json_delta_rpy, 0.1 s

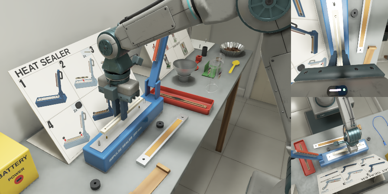R 559 2 108, 0 0 -100, -100 1 0, 15. Camera 204 443 544, 43 -71 -55, -85 -52 0

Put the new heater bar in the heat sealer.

{"arm": {"position": {"x": 0.8, "y": -0.8, "z": -5.4}, "grip": 0.06}}
